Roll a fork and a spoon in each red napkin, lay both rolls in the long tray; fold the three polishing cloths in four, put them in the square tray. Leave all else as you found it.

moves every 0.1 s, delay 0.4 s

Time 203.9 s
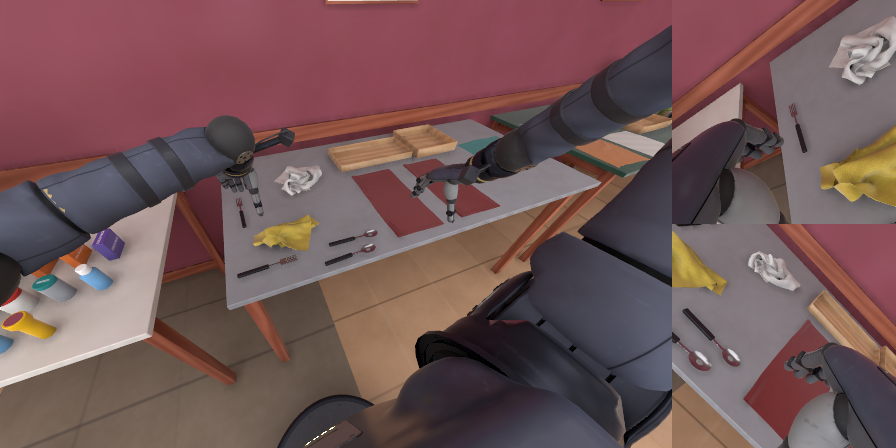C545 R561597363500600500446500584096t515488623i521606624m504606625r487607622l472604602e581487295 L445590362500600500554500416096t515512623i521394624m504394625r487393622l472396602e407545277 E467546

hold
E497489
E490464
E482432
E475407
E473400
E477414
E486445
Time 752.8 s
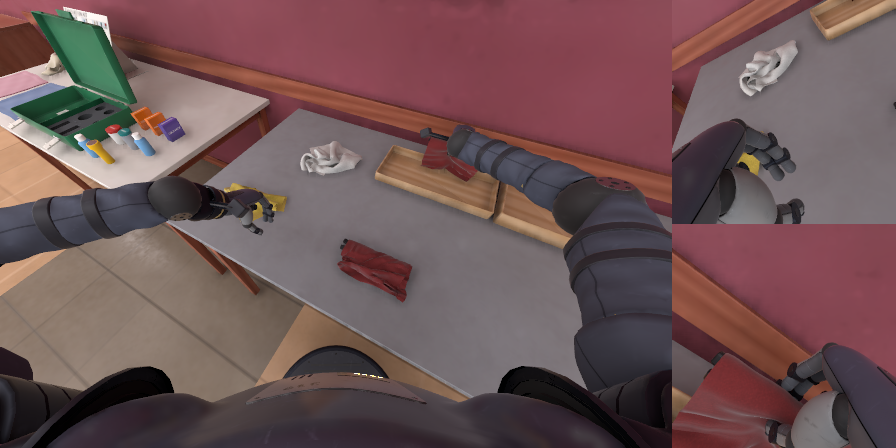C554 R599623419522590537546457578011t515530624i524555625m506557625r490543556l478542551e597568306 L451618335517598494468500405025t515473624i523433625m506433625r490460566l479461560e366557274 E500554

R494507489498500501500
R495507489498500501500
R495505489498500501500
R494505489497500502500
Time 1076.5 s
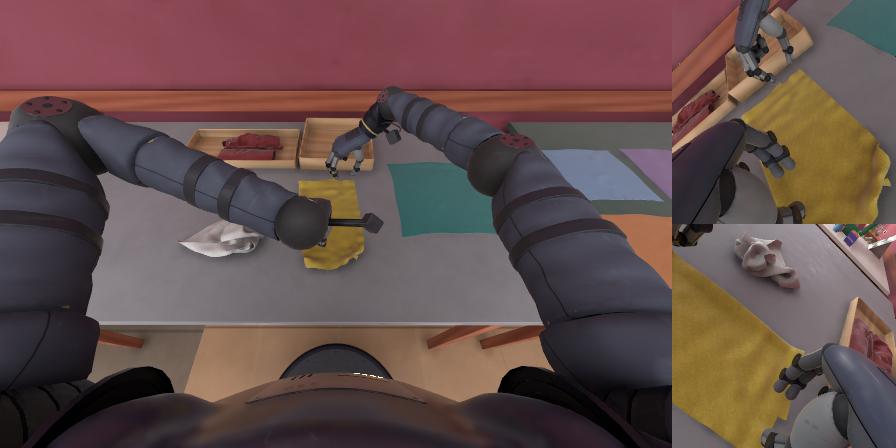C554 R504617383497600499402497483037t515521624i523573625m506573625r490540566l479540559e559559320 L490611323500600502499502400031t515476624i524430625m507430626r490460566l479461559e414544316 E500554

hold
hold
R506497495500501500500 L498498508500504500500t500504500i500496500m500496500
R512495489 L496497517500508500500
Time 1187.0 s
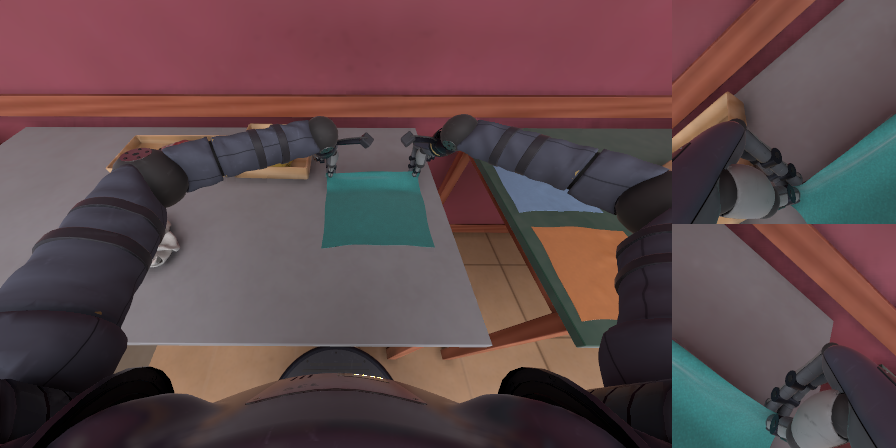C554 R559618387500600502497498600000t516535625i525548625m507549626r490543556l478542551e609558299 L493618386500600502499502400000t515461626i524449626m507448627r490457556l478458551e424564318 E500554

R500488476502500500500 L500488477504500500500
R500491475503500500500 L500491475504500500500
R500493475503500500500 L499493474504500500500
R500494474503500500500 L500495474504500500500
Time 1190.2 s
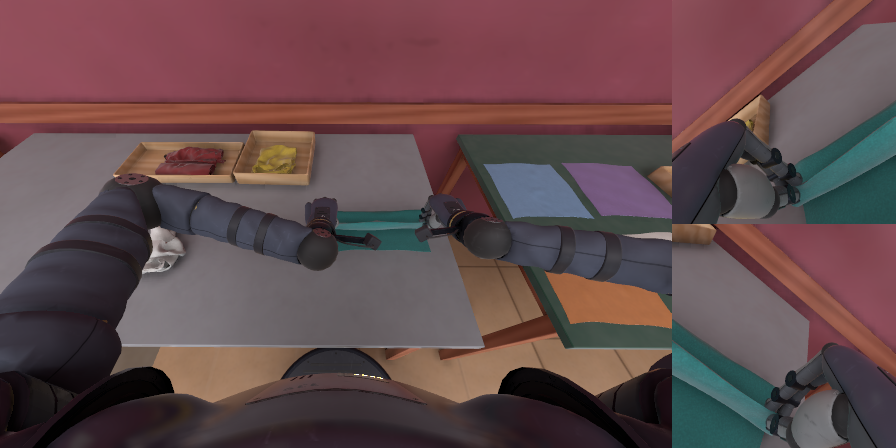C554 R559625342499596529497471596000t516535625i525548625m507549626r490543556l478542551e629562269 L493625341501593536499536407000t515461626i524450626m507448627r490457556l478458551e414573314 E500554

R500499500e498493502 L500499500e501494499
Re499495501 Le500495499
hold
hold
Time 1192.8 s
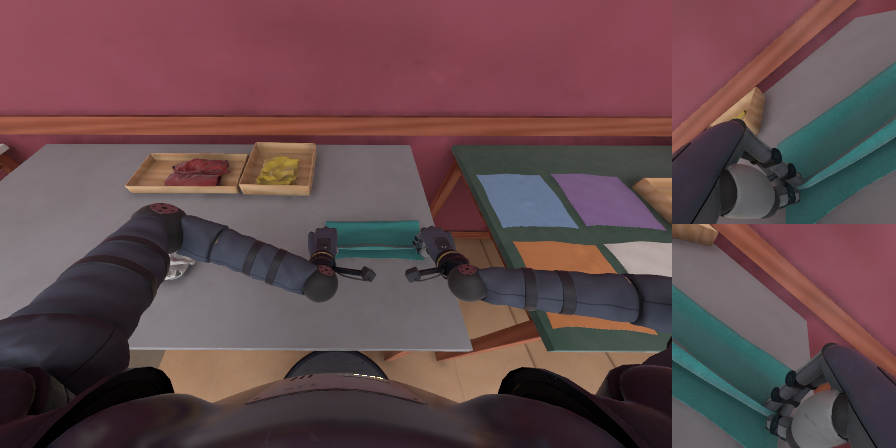C554 R559645335499593537498463593000t516535625i525548625m507549626r490543556l478542551e627573268 L493645335500593537499537407000t515461626i524449626m507448627r490457556l478458551e417586310 E500554

R499500495490500500500i499506499r500500502l500499502 L501499496490500500500t500506500i499493499m500495500r500500502l500500502
R500500498494499500500m500501500l500500502 L500500497494500500500r500500502
R500499500r500500502 L500500499r500500502
Rr500500502 Lr500500502l500500501
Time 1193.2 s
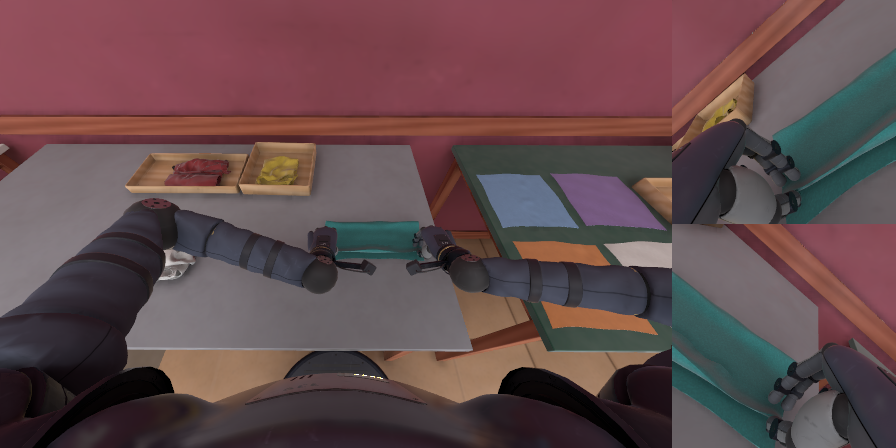C554 R559645333500597524498476597017t515530624i524562626m507563625r490541563l479540557e628571269 L493645333500597523499523403015t515468625i524439626m506437625r490460561l479460556e416583311 E500554

Lr500500502
R500500500499501500500 L500500501499500500500
R500501502495501500500 L500501502495500500500l501501501
R500502504490500499500e497493511 L500501504490500500500
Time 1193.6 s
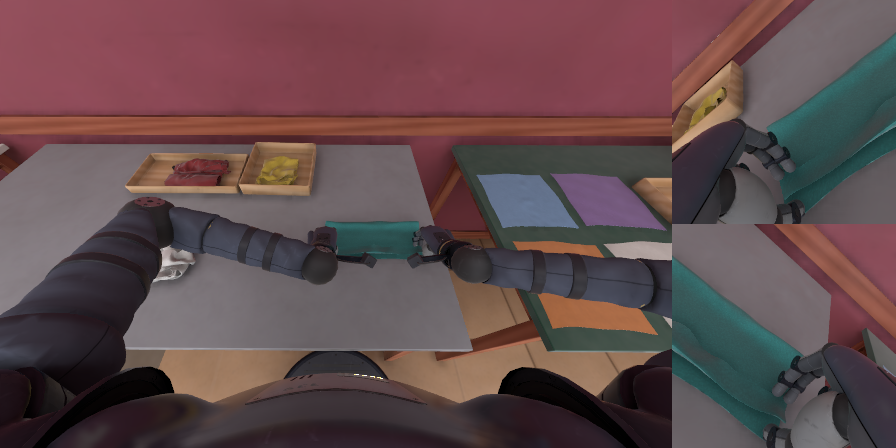C554 R559645332500599514497486599027t515525624i523568625m506568625r490541565l478539559e628569269 L493646331500599514500514401027t515474625i523432625m506432625r490460564l478460558e415583311 E500554

R500502505488500499500e495492514 L499502505488500500500
R499502505488500500500e496493512 L499502505488500500500
L500501503493500500500
R500499501498500500500 L500499501498500500500
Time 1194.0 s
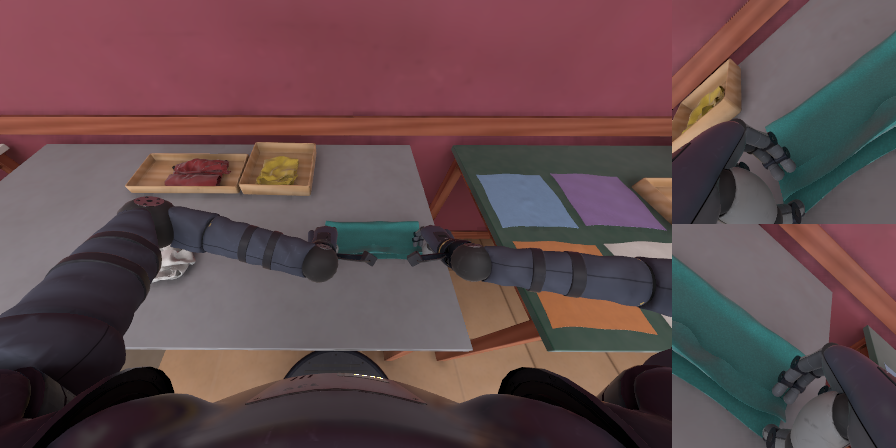C554 R559646332500599511498489599027t515525625i523568625m506568625r490540566l478539560e627569270 L493646332500599510499510401027t515474625i523432625m506432625r490460566l478461559e414582311 E500554

hold
hold
R500500497 L500500497
R500500495 L500501495
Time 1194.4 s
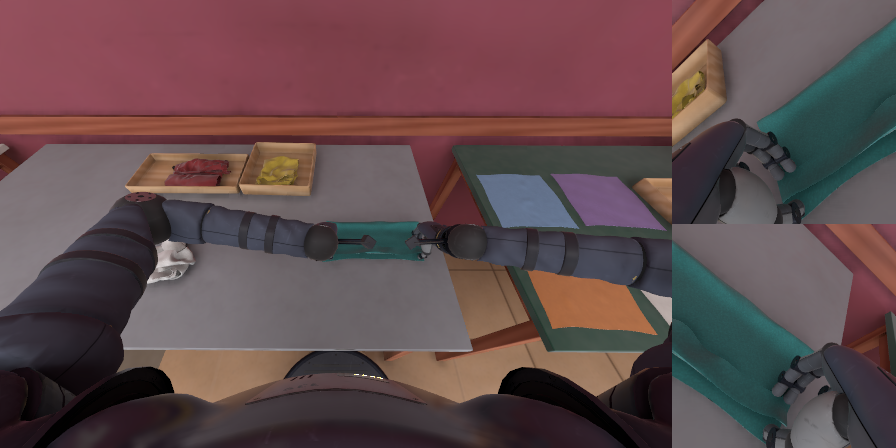C554 R559647333500600495498505600027t515525625i523568625m506568625r490540566l478539560e626566275 L493647333500600495499495400027t515474625i523432625m506432625r490460566l479461560e414580311 E500554

R500500492 L500500492499500500500
R499500490499500500500 L500500490
R499500490 L500500490
R500500491 L500500491e501499501
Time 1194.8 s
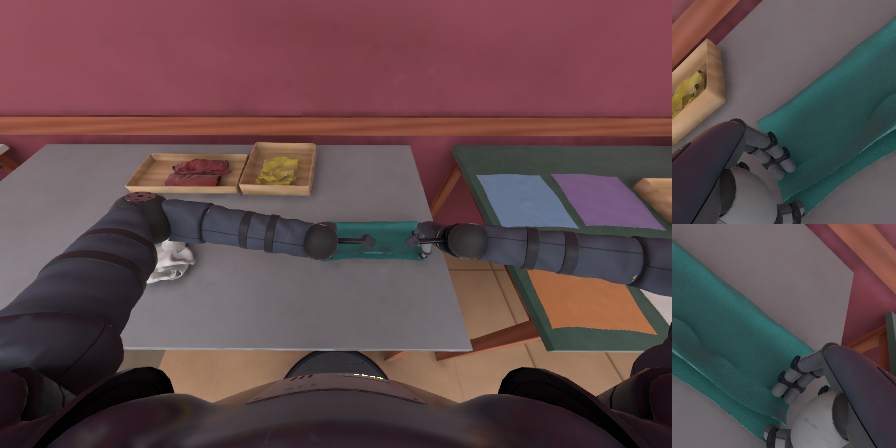C554 R559647332500600495498505600027t515525625i523568625m506568625r490540566l478539560e626566275 L493646332500600495499495400027t515474625i523432625m506432625r490460566l479461560e413580311 E500554

R501500491499500500500 L500500491499500500500
R500500491 L500500490
R500500490 L500500490
R499499490 L500499491
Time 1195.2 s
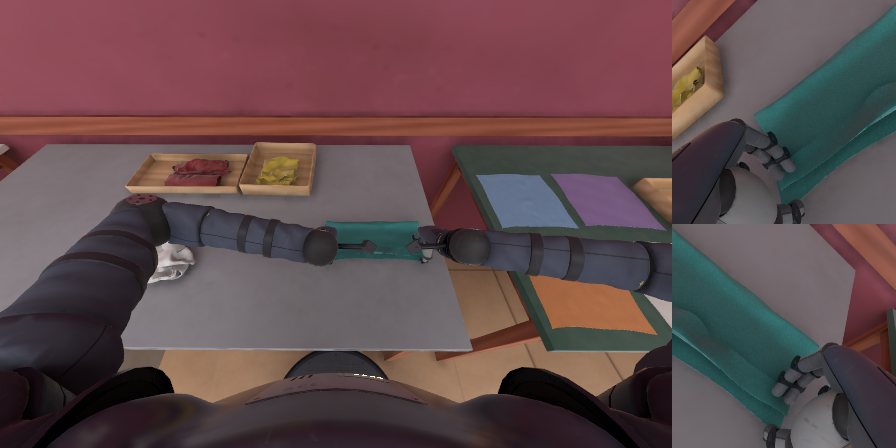C554 R559647329500600494498506600027t515525625i523568625m506568625r490540566l478539560e626566273 L493647329500600494499494400027t515474625i523432625m506432625r490460566l479461560e413581311 E500554

R500499491 L500499491
R500500491 L500500491
R500500492 L500500493
R500500495 L500500495
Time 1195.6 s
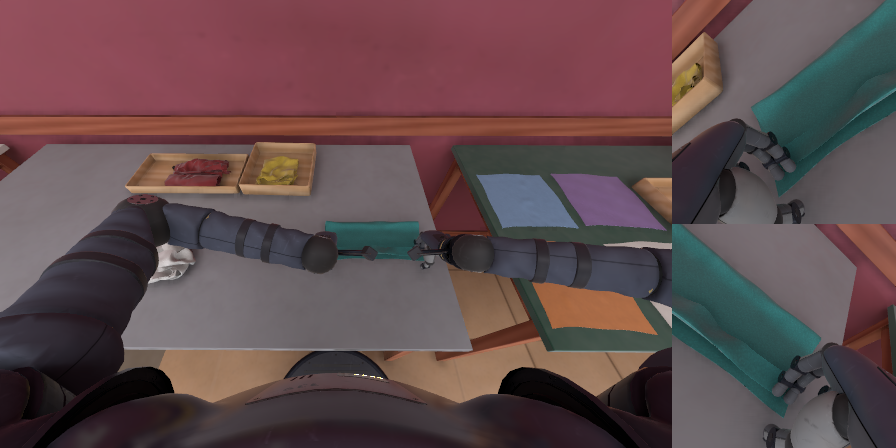C554 R559647324500600493498507600027t515525625i523568625m506568625r490540566l478539560e627566271 L493647324500600493500493400027t515474625i523432625m506432625r490460566l479461560e413581311 E500554

hold
hold
hold
hold
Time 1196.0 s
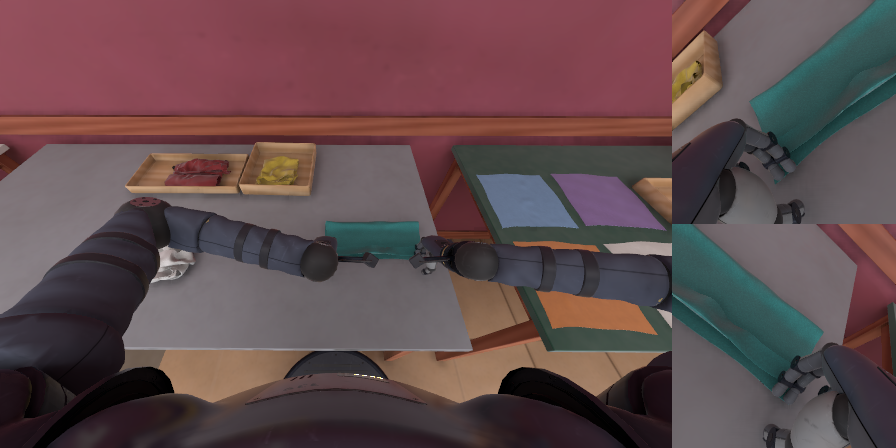C554 R559646321500600493498507600027t515525625i523568625m506568625r490540566l478539560e628566269 L493646321500600493500493400027t515474625i523432625m506432625r490460566l479461560e414583310 E500554

R500492500 L500492500
R499484501 L500484501
R497479506 L500479506e499487505
R495477512 L501477512e499482507
R493476516e496490512 L501477516
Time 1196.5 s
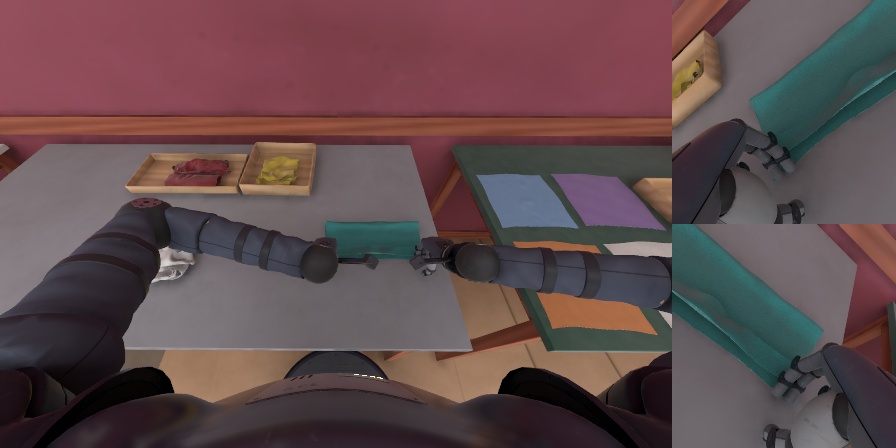C554 R559646320500600493498507600027t515525625i523568625m506568625r490540566l478539560e628566269 L493646320500600493499493400027t515474625i523432625m506432625r490460566l479461560e414583310 E500554

R493478516 L501478516
R495483512 L501483512
R497489507 L500488507
R499494504 L500494503
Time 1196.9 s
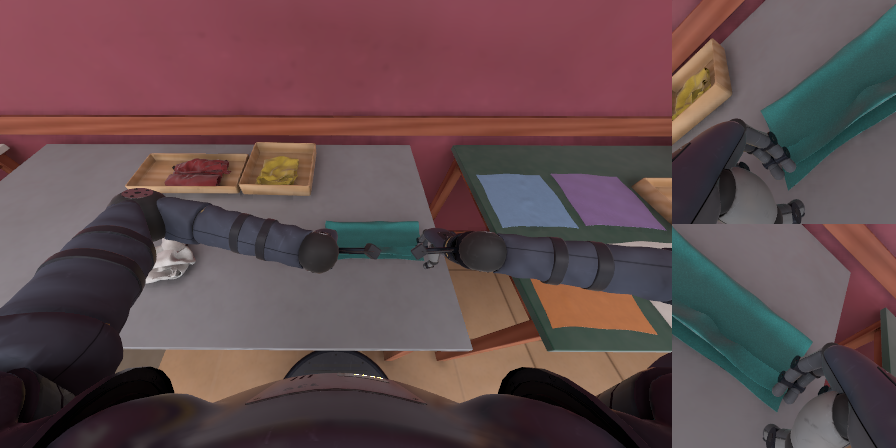C554 R557638323500600493498507600027t515525625i523568625m506568625r490540566l478539560e629563270 L493638323500600493499493400027t515474625i523432625m506432625r490460566l479461560e413577312 E500554

hold
hold
L500500500
R500501500t500505500i500497500m500495500 L500501501t500495500i500504500m500504500
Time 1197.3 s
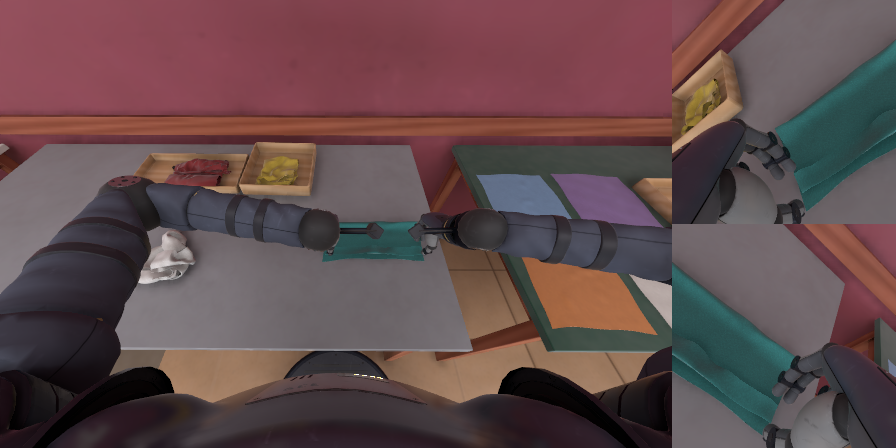C554 R555630328500600493498507600027t515525625i523568625m506568625r490540566l478539560e627560273 L494630328500600493500493400027t515474625i523432625m506432625r490460566l479461560e413573314 E500554

R501505504501500500500t500506500i500496500 L500505505501500500500t500494500m500505500
R502511509502500500500m500495500 L500510510502500500500i500505500m500505500
R503516513503500500500t500501500i500501500m500499500 L499515515503500500500t500497499i500501500m500501500
R504518515504501500500t500505499i500498500m500497499r500500499l501500499 L499518518504500500500t501493498i500503499m500503499r500500498l500499498
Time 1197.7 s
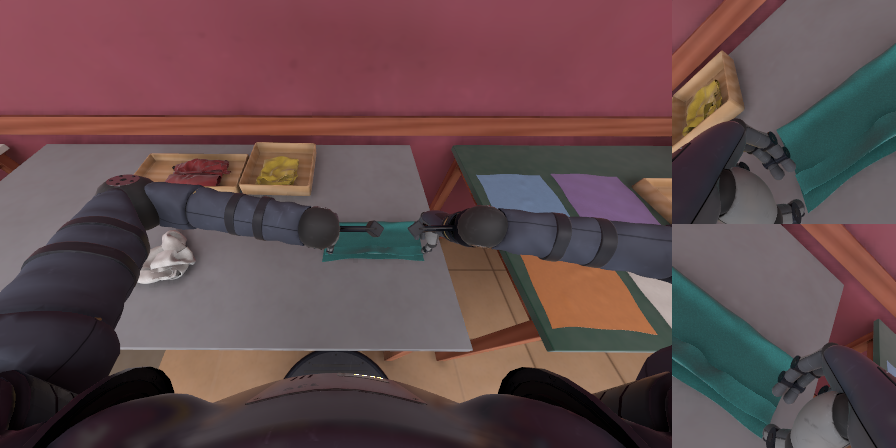C554 R555630329500600493498507600027t515525625i523567625m506568625r490540566l478539560e627560274 L494630329500600493499493400027t515474625i523432625m506432625r490460566l479461560e413573314 E500554

R505519516504501500500t500501500m500499500r501500500l501500500 L498520519504500500500t500499500i500501500m500501500r499500500l500499500
R504518515504501500500t500503499i500499500m500498499 L499519517504500500500t500502500r500500501
R503514512503500500500t500499500i500499500m500501500r500500501 L499514513503500500500r500500501l500500501
R502509508502500500500 L499509509502500500500t500502500
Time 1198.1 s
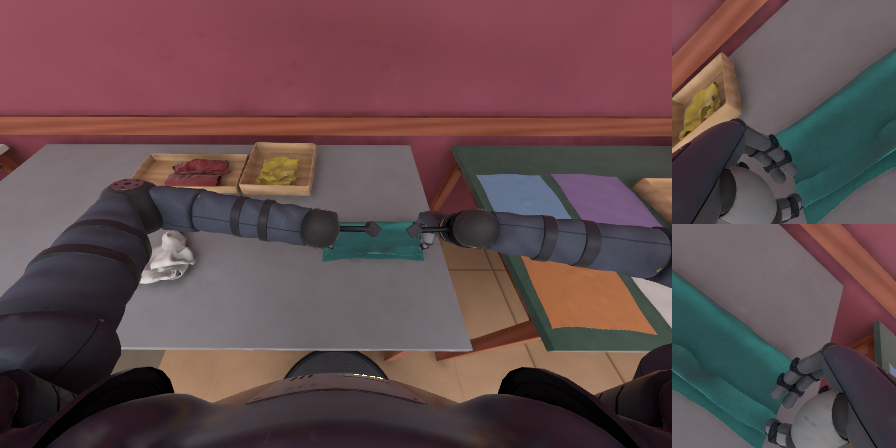C554 R556635333500600496498504600018t515531624i523565625m506563625r490540566l478539560e626562275 L493635334500600496499496400015t515468624i523437625m506437625r490460566l479461560e413574313 E500554

R501504503 L499504504e500499501
Re500499501 L500501501
hold
hold
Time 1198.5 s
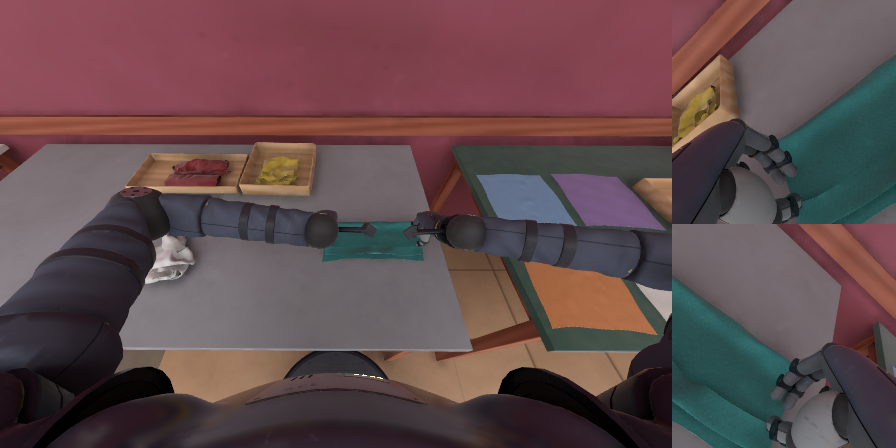C554 R558642339500600501499499600014t515533624i523563625m506561625r490540566l479539560e625566276 L493642341499600501499501400015t515468624i524438625m506438625r490460566l479460560e413578312 E500554

R500502500 L500502500
R500504501 L500504500
R500506500 L500505500
R500507500 L500507500
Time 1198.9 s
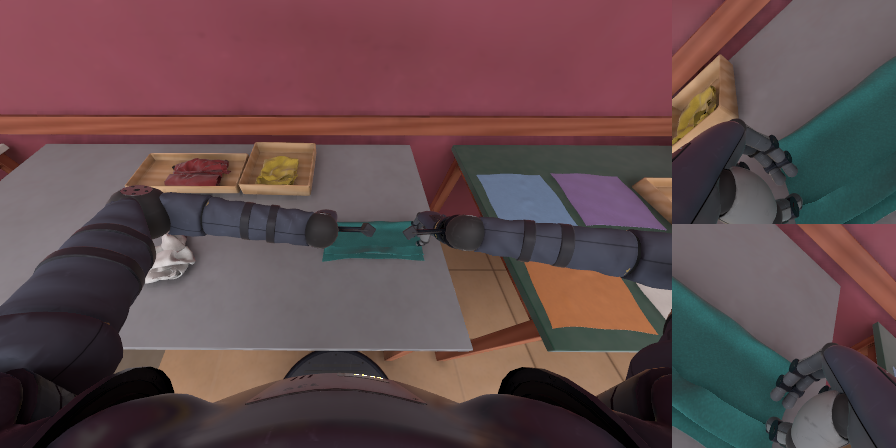C554 R558643340500600502499498600015t515532624i523562625m506562625r490540566l479539560e625566277 L493643342499600502499502400015t515468624i524438625m506438625r490460566l478461560e414577312 E500554

R500507500 L500508499
R500507500 L500507499
R500505500 L500505500
R500503500 L500503500
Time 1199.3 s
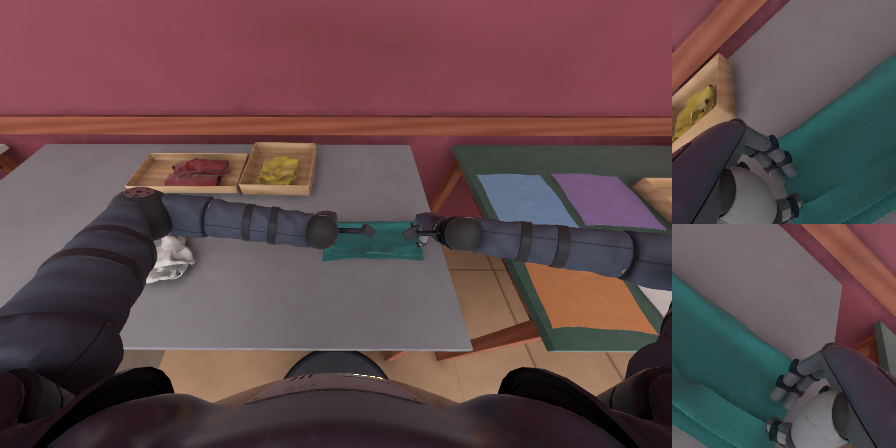C554 R558645340500600502499498600015t515532624i523562625m506562625r490540566l479539560e624567277 L493645342499600502499502400015t515468624i524438625m506438625r490460566l478461560e414578312 E500554

L500502500
Lt500496499i500502499m500502499r500500499l500500499
R500502500t500502500i500499500m500499500r500500499 Lt501491498i499505499m500504498r500500497l501500497
Rt501506498i500497499m500497499r500500498l500500498
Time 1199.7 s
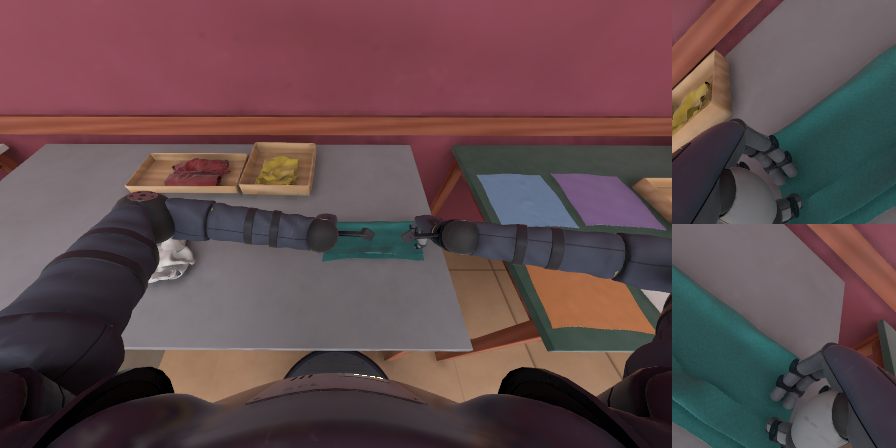C554 R558647340500600502499498600015t515532624i523562625m506562625r490540566l479539560e624568278 L493647342499600502499502400015t515468624i524438625m506438625r490460566l478461560e414580312 E500554

Rt501509498i500496499m500496499r500500497 Lm500503499r500500497l501499497
Rr500500497l500500497 Lr500500497
Rt500503499r500500497 Lt500501501m500501501r500500497l500500498
Rr500500497l501500498 Li501500500m500500501r500500497l500500498
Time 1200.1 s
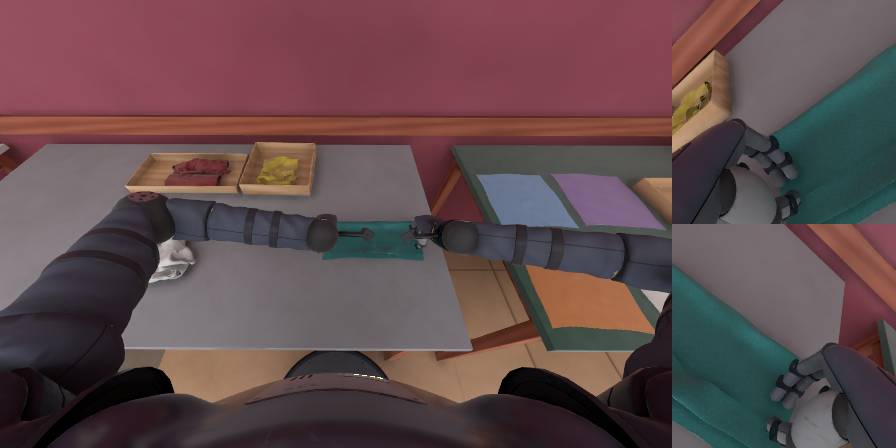C554 R558647340500600502499498600013t515533624i523561625m506561625r490540566l479539560e624568278 L493648342499600502499502400007t515463623i523441625m506441624r490460564l479460558e414580312 E500554

Rt500498501r500500497l501501498 Lt500502501r500499498l500500498
Rt499497502i500501501m500501501l500500498 Lt500503501l500500499
R500500498t499495502i500503501m500502501l500500499 L499500498t500504501i500498501m500498501r500499501l500500501
R500500495t499489502i500508501m500508501r500500502l500500502 L499500495t499511501i500492501m500491501r500500503
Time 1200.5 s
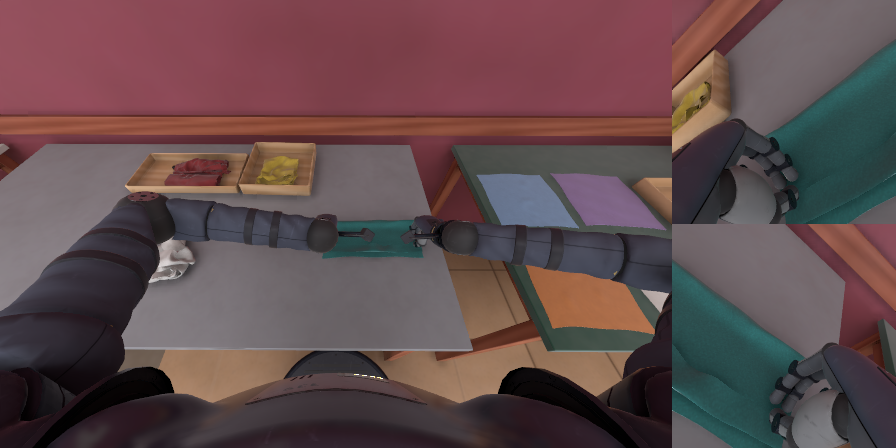C554 R558648340500600502499498600002t516541622i523558624m506558624r490540562l479539556e624568278 L493648342499600502499502400002t516460623i523442624m506443624r490460561l479460555e414580312 E500554

R500500493t500482502i500514501m500514501r500500504l500499504 L500501493t499518501i500485501m500484501r500500504l500500502
R501500492t500481501i500514500m500515500r500499504 L500501492t499518501i500485500m500484500r500500504l501502503
R501501493t500484500r500500502 L500500494t500516501i500489500m500490500l501502503
Rt500488500m500504500r500500502l500500502 L500501497500500500500t500512501i500495500r500500502l500501503
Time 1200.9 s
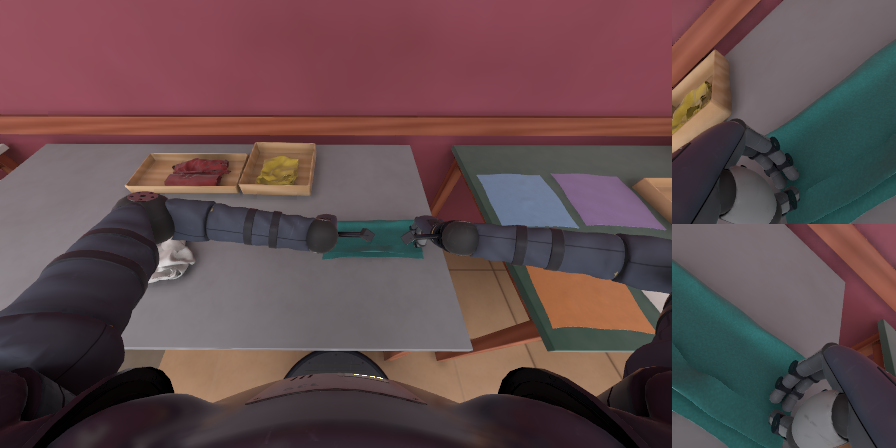C554 R558648339500600502499498600006t515538623i523560625m506560625r490540560l479540554e624568278 L493648341499600502499502400006t516462623i523441625m506442625r490459560l478460554e414580311 E500554

Rt500491500 L500501499t500509500r500500502
Rr500500502
Lt501504500
Rt500498500
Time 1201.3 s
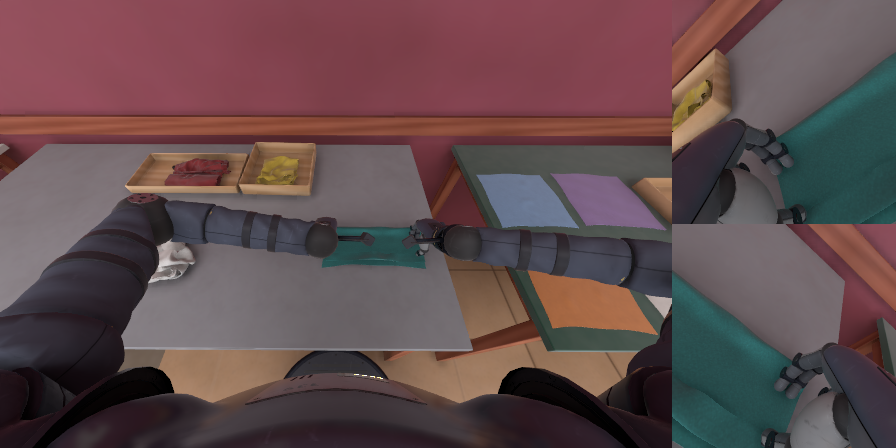C554 R558647337500600502499498600041t515519624i523575625m506575625r490540564l479539558e625568276 L493647339499600502499502400041t515481624i523425625m506425625r490459564l479462558e414581311 E500554

Rt500503500i500499500m500498500 Lt500497500i500502500m500501500
Rt500509500i500497500m500496499r500501498l500501498 L500501500499500500500t501491499i500504499m500503499r500500498l501499499
R500502501498500500500t500512499i500495500m500495499r500500497l501500497 L500502500498500500500t501488499i500505499m500504499r500500497l501499497
R500503501497500500500t500511499m500496499l501501497 L500502501498500500500t501489499i500504499m500504499
Ri500497500m500497500r500500497l501501497 L500502502t500495500m500503500r500500497l500500498
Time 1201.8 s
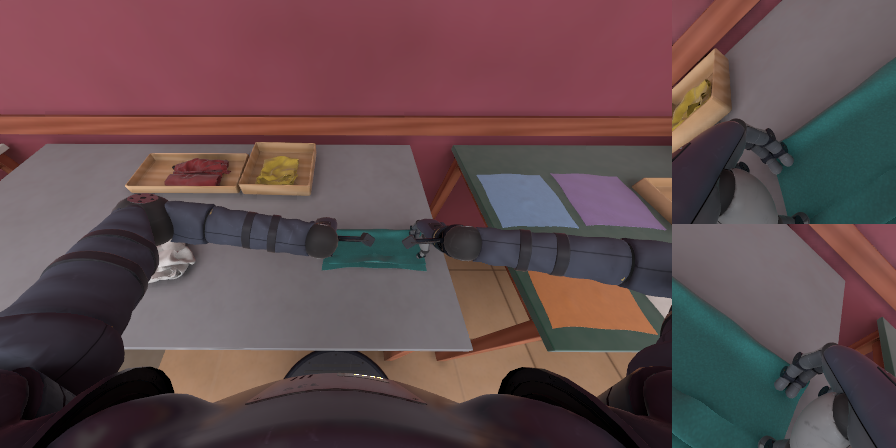C554 R558647337500600502499498600046t515514624i523576625m506576625r490540566l479539560e625568276 L493647338500600502499502400047t515486624i524424625m506424625r490459566l478461559e414581311 E500554

Rt500502500r500500497 Lt500499500i500501500r500500497l500500498
Ri500498500r500500497l500500498 Ll500500498
Rt500499501r499501498 Lt500501501i500501501r499499498l500499499
Rt500498501i501500500r499501500 L500502500i500500501m500500501
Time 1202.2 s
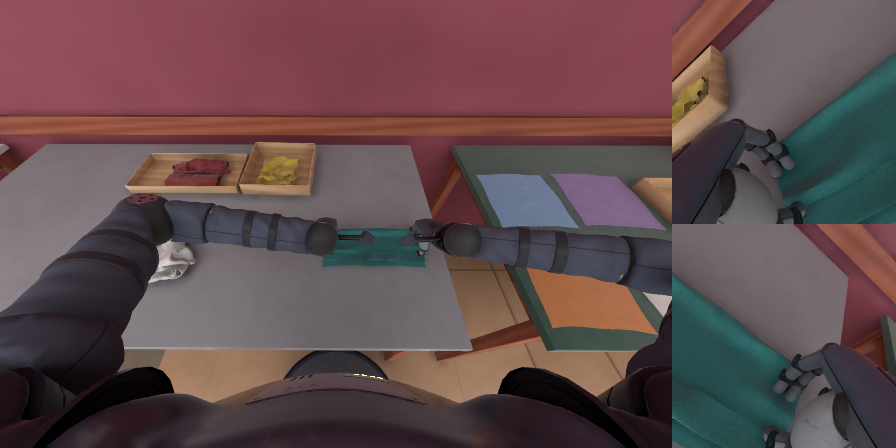C554 R558648337500600499499501600031t515525623i523571625m506570624r491540563l479540557e624568277 L493648338500600499499499400032t516476623i524429624m506429624r490459563l479460556e414581311 E500554

R500502497t500493501i500505500m500505501r500500501l500500502 L500502497t499506501i500495501m500495501r500500501l500500501e500498501
R500502495t500486501i500513501m500513501r500500504 L500502495t499513501i500488501m500488501r500502503l501502503
R500502494t500483500i500516500m500516500r500500504 L500502494t499516500i500485500m500485500r500502504
R500503495t500484500m500514500r500500504l500500502 L499503494t500514500i500487500m500487500r500501503l500501503
R500503497t500487499i500508499m500511500 L499503497t500512499i500489499m500491500r500500502l500500502
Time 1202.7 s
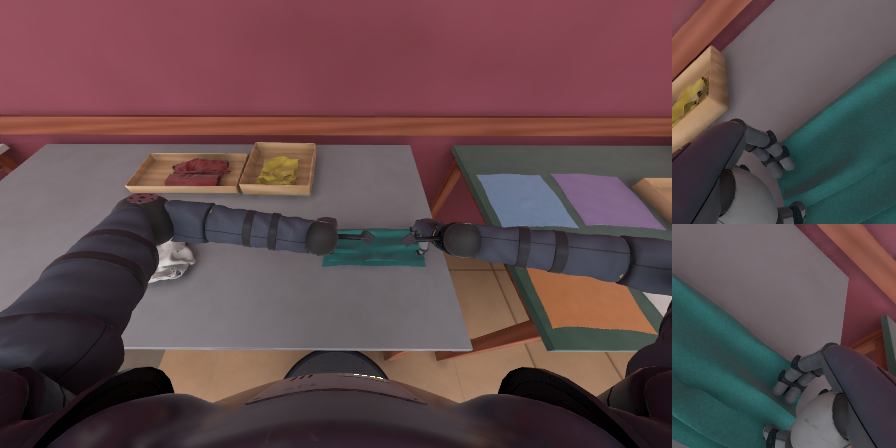C554 R558648337500600499499501600029t515525624i524569625m506569624r490541560l479540554e624568277 L493648339500600499499499400031t516476624i523430625m506430625r490459560l479460554e414581311 E500554

Rt500488499l500500502 Lt500510499m500494500
Rt500490500i500501500m500506501 Lt500509499i501495499m500495500r500499501l500499501
Ri500499500 Lt500508500i501498500r500499501
Rm500506501l500499501 Lt500507500i500502500
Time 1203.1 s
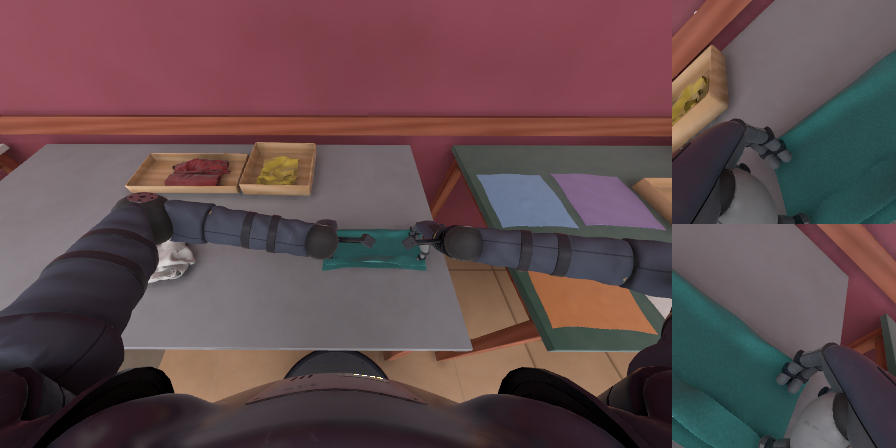C554 R558648335500600499499501600056t515513624i524584626m506584625r490540565l479540557e625568276 L493648336500600499499499400056t515488624i523417626m506416625r490461564l479462558e414581312 E500554

hold
Lt500497501i500504501m500501501
Rt500493499i500501500m500507500l501500500 Lt500491501i500505501m500504501r500500498l501500498
R501502497t501484498i500510500m500517499 L500502497t500494501i500502501m500502501
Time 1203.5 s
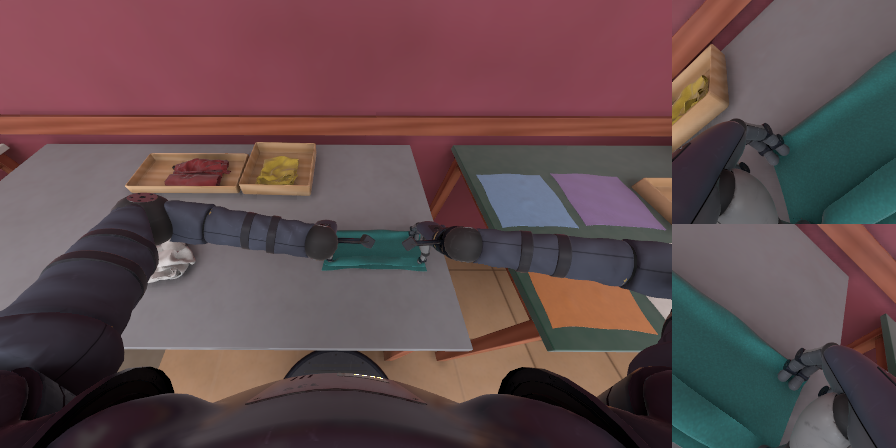C554 R558648335500600499499501600066t515506624i524587625m506586625r490540566l478540559e625568276 L493648336500600499499499400068t515494624i524409625m507412625r490460566l478461559e414581311 E500554

R501503494t501476497i500513501m500524499 L500503494t500505501i500494501m500494501r500500499l501500500
R500503491t501478495m500522498 L500503492t500516500i500487500m500486500r500500501l500500502
R500502491t500493498i500506499m500514498 L500504491t500518499i500486499m500486500r500500502
R501502494t499505502m500506499 L499504493t500519497i500488498m500487499
Rt499508504i500501500m500500501 Lt500517496i500491498m500490499
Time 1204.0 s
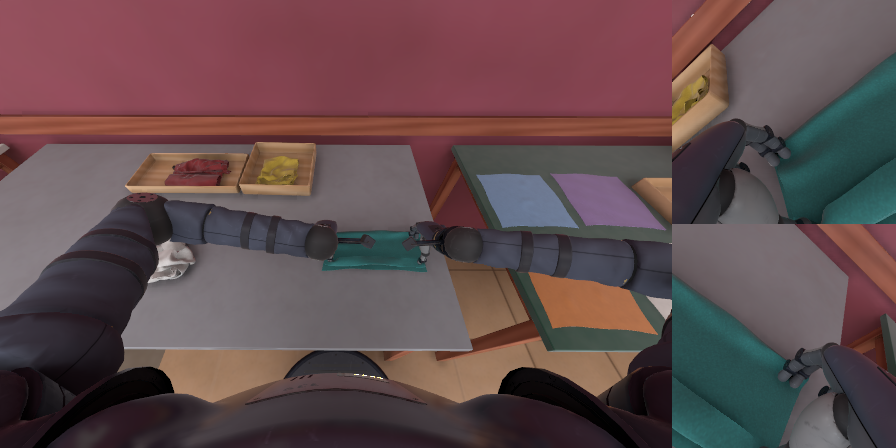C554 R558648334500600499499501600074t515503624i524590625m506593625r490540566l479539559e625568276 L493647336500600499499499400061t515490625i524414626m507414625r490460564l479461558e414581311 E500554

Rm500497501 Lt499516495m499490499
Rt500504501i500498501m499494501 Lt499509496i500501500m499492499
Rm499492502 Lt499500500m499500501
Ri499497501m500491502 Lt500490503i500504501m500507501r500500499l500500499
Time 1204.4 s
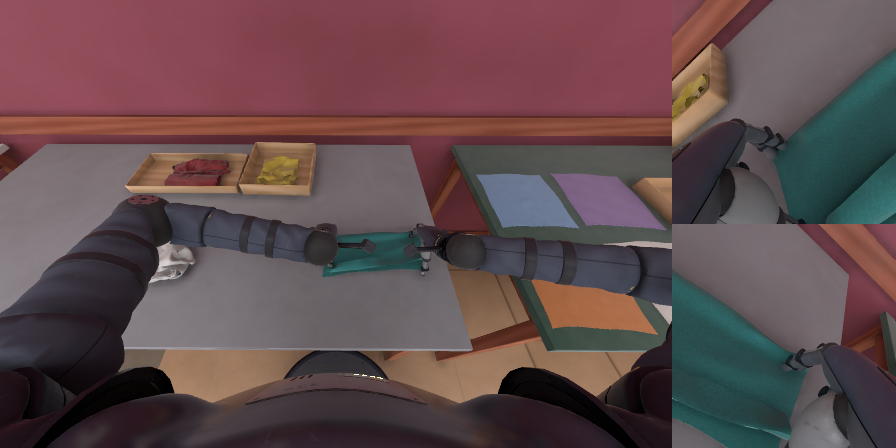C554 R558648331500600500499500600096t516485621i524604625m507614623r490540566l479539559e626568274 L493647333500600499499499400084t516500626i524399626m507403626r490460566l479461560e414582311 E500554

Rm500491501 Lt500485505i500506502m500510501r500500497l500500497
Rm500491501 Lt500488503l501500497
Rm500493501 Lt500492502i499505501m500508501r500500497
Rt500504501m500497501 Lt500498500i499503500m500504500r500500497l501499498
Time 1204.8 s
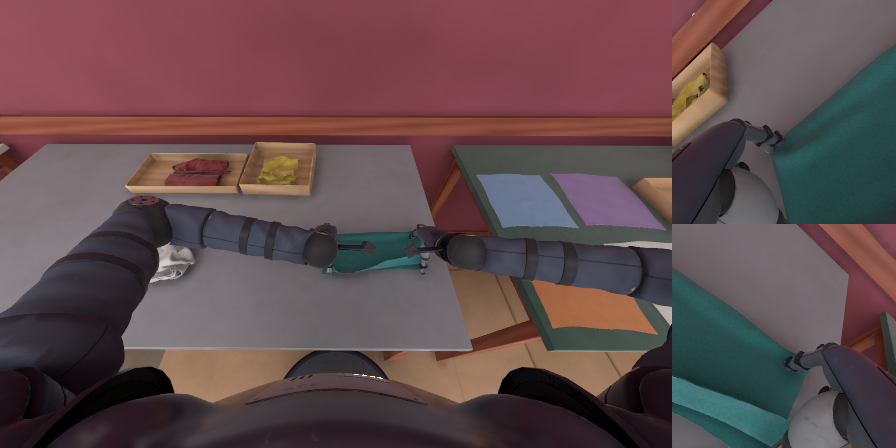C554 R558648331500600500499500600096t515491624i524604625m506610624r490540566l479539559e626568274 L493648332500600500499500400096t515515621i524396625m506394624r490460566l479461560e414582311 E500554

R500498499t500509502i500498500m500496501r500500497l500500498e500495502 L500499499t500502500i500501500l500500498
R500491499t500509502i500497501m500495501 L500491499r500499498l500500498
R499481500r500500497l501500497 L501481499498500500500l500500499
R496473500498500500500t500501500i501500500m500499500r500500497 L501474499498500500500t500502499r500499500l500500501e498486505
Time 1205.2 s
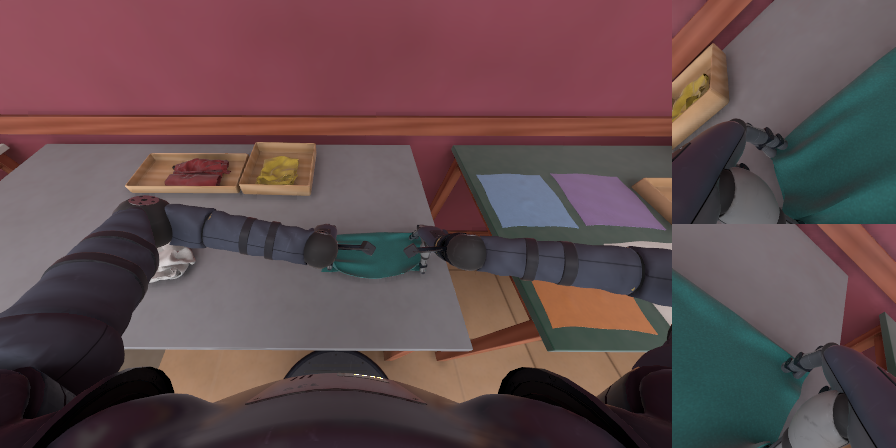C554 R558648331500600500499500600096t515492624i523602626m506604625r490540566l479539559e626568274 L493648332500600500499500400085t515501626i524401626m506402625r490460563l479461557e414582311 E500554

R495470501497500500500t500493499i500503499m500503500r500500502l500500502 L502471499497500500500t500506498i500496499m500494500r500500503l500501503e500483506
R494470502496500500500r500500502l500500502 L503470501497500500500e501483506
R494475503497500500500t500492498 L503474501497500500500t500504499l500500502e501486505
R495482502498500500500r500500502l500500502 L502482500497500500500r500500502l500500502e501491503
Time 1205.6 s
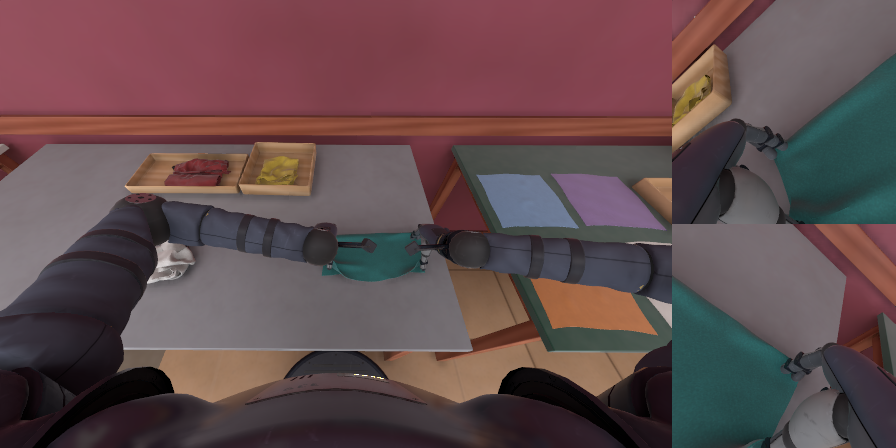C554 R558644330500600499499501600084t515501626i523599626m506599626r490540563l479539557e627566273 L493644332499600498499498400085t515503626i524402626m506404625r490459560l479460555e413580311 E500554

R498490501 L501490500e500494502
R499496500499500500500t500499500l500500501 L500496500r500500502
R500499500
Lr500501501
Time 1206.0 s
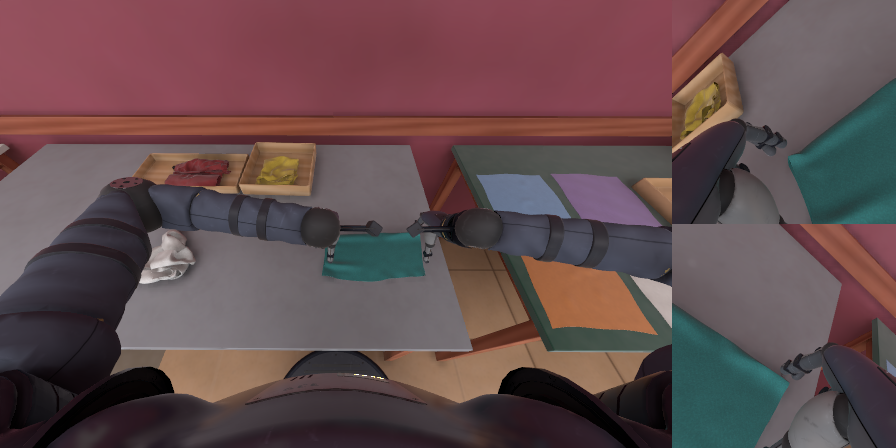C554 R556631331500600495499505600092t515494625i523599626m506602626r490540564l479539558e627561274 L494631332500600494499494400095t515508624i524398625m506398625r490459563l479461557e413573314 E500554

L500500500
R501503500t500505500i501500499m500496499 L500503500t500494500i500506500m500506500
R502509501501500500500i501500499 L499509500501500500500
R502515501503501500500t500505500i500500499m500496500 L499515500502500500500t500497501i500503500m500501501
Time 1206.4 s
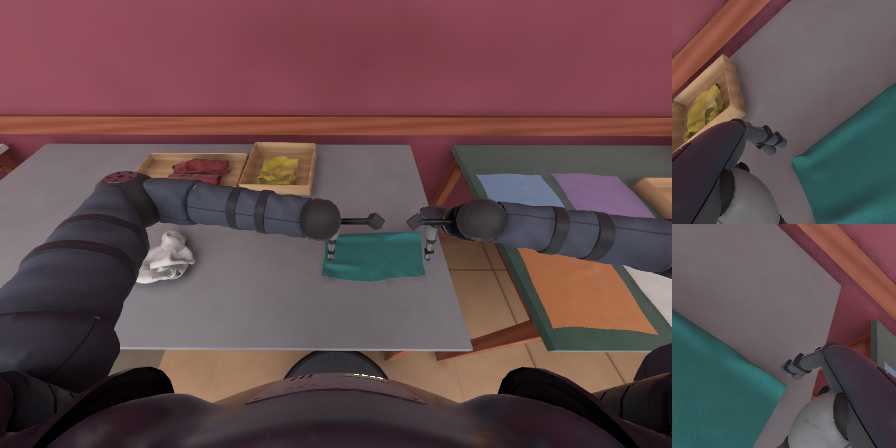C554 R555628331500600493499507600095t515491624i523600626m506602626r490540566l479539560e627560275 L494628332500600493499493400096t515509624i524398625m506398625r490459565l478461559e413571314 E500554

R503519501504501500500i500503498m500497500 L498519501504500500500t500493501i500502500m500504500r500500499
R504521501503501500500i500504498 L498522500504500500500t500499500i500501500m500501500r499500500
R504522501503501500500i500506498m500499500 L498522500504500500500
R503522501503500500500t500505500m500498500r500500499l500500499 L498522500503500500500r500500501
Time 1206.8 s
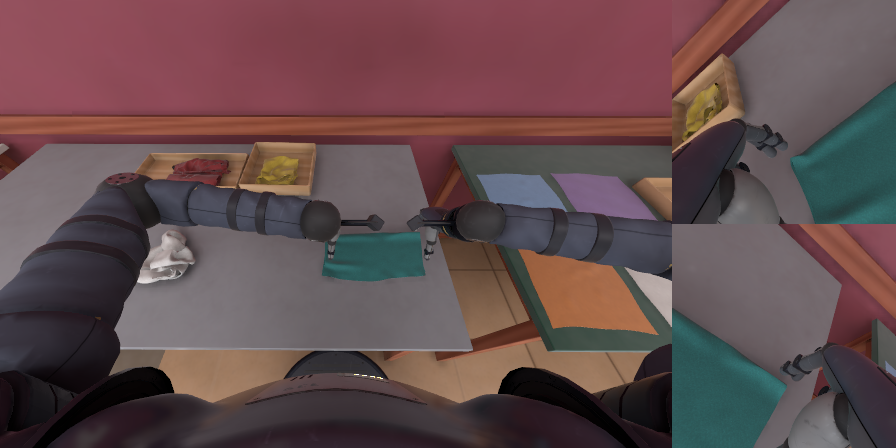C554 R556630331500600494499506600087t515496624i524597627m506599625r490540566l479539560e627560275 L494630332500600493499493400086t515504624i524403625m506403625r490460566l478461559e413572314 E500554

R502522501502500500500t499500500m501500500r499500500l501500500e497507502 L499522500e501509497
R501519500t500499500i501503498l501500500e497505504 L499519500e502506498
R500514500i501503498m500501500r500500501l500500501 L500513500
R500508500i501503498 L500508500
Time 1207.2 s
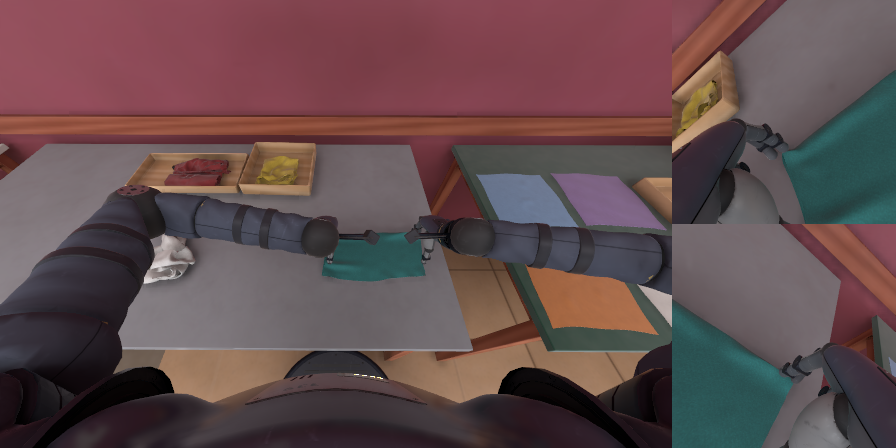C554 R557639332500600499501501600083t515498624i523596627m506596625r490540566l479539560e626565274 L493639332499600499499499400082t515501624i524405625m506404625r490460566l478461559e413578312 E500554

Ri500504498
R500502499500500500500i500504498 Li500499500
Rt500502500i500507498m500498500l500500499
R500502500t500507501i500505499m500496501r500500498l500500498 Lm500501501
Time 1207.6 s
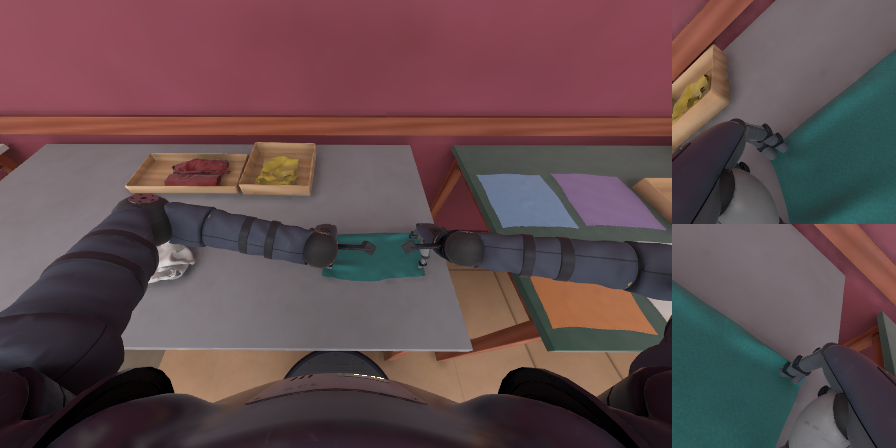C554 R558648332500600500501500600083t515498624i523596627m507596625r490540566l479539560e625568275 L493647332500600500499500400083t515502624i524405625m506404625r490460566l478461559e414581311 E500554

Rt501511501i500502499m500494500r500500497l501500497 L499502500t501500500
R498502504500498500500t501511501m500494500r500500497 L497502498500498500500
R495502509500495500500t501509500i500498500m500495500r500500497l501501497 L495502496500495500500
R492503513500492500500t501506500m500497500r500500497 L493502495499492500500
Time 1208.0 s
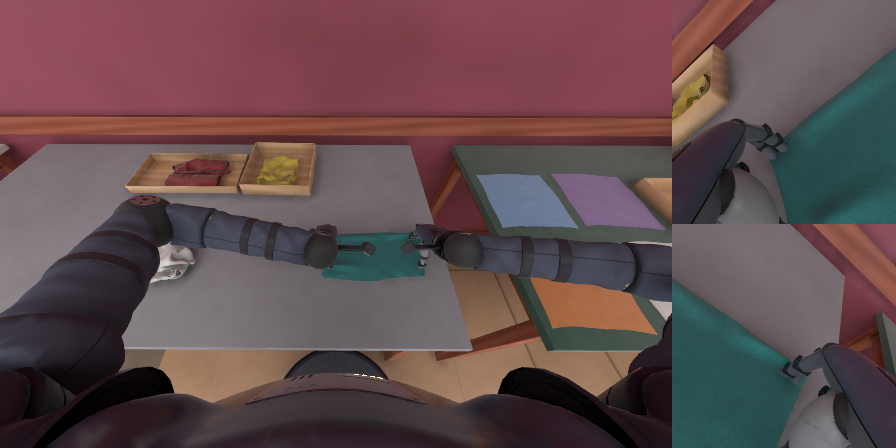C554 R558648333500600501501499600083t515498624i523597627m506596625r490540566l479539560e625568275 L493648332500600501499501400084t515503624i524404625m506404625r490460566l478461559e414582311 E500554

R490503515500490500500t500503500m500498500r500500497l500500498 L491502494499491500500m500501500
R489502515500490500500m500498500l500500498 L491502493499490500500
R488502515500491500500t501501500i501500499m500499500r500501499 L491502493499490500500
R488503515500491500500t501500500i501501499l500500501 L492502493499490501500t499500500
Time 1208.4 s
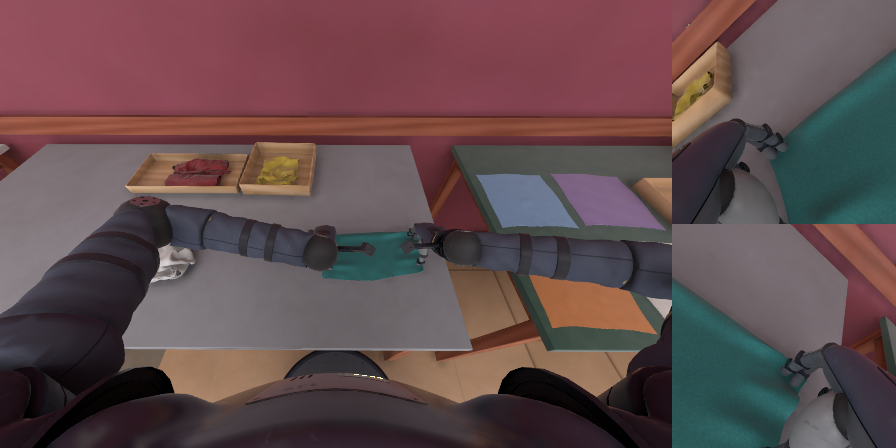C554 R557648334500600501497499600073t515505625i523597626m506590625r490540563l479540557e625568277 L492648332500600501503501400083t515502624i524404625m506403625r490460566l478461559e414582311 E500554

R488502515500490500500r500501501 L492502494499490501500i499500500
R488502515500490500500r500500502l500500502 L493502494499490500500e502504499
R488502515500490500500r500500502l500500502 L493502494500490500500
R488502514500491500500r500500502e491494514 L493502493500490500500i500501500m500502501
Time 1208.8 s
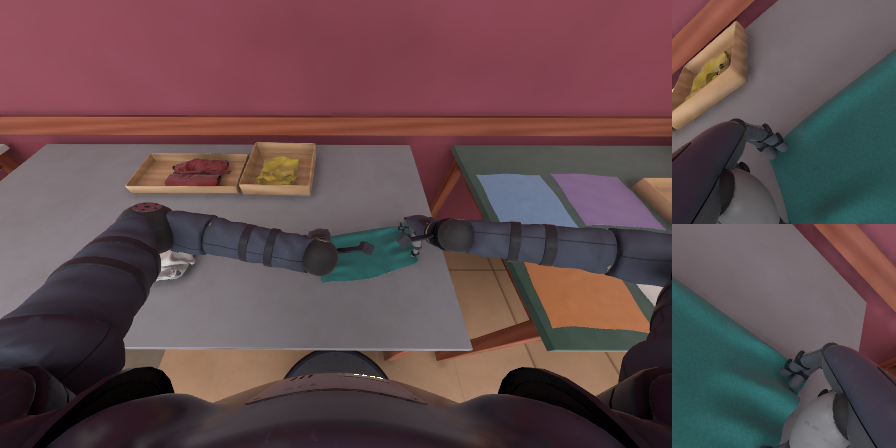C554 R552648341500600501483499598071t514506625i523596626m506588625r490540560l479540554e622568281 L489648329500600501517501401083t516502624i524404625m506404625r490460566l478461559e413585309 E500554

R487502513500491500500 L494502493499491500500
R490502511500493500500t501501500r500500502l501499501 L495502495499493501500m500502500
R494502507500496501500 L496503497499495501500t499500501
R497502503500498501500 L498502498499497500500m499501500
